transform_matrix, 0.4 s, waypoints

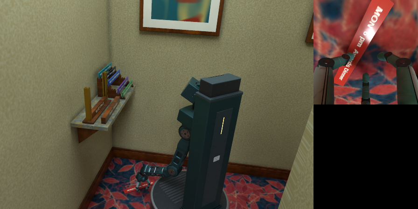R 423 133 32, 0 0 -100, -100 8 0, 67, tips 0 -42 153, 36 21 152, -36 21 152. Base. Camera -958 937 1529, 76 -50 -42, -53 -85 5
matrix: -0.082 -0.997 -0.001 0.423 -0.997 0.082 -0.004 0.133 0.004 0.000 -1.000 0.032; gripper: 0.067; thumb: 0.000 -0.042 0.153; index: 0.036 0.021 0.152; middle: -0.036 0.021 0.152
base: 0.000 0.000 0.000

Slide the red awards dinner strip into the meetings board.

matrix: -0.082 -0.997 0.001 0.436 -0.997 0.082 -0.004 0.134 0.004 -0.001 -1.000 0.031; index: 0.037 0.021 0.152; middle: -0.035 0.021 0.152
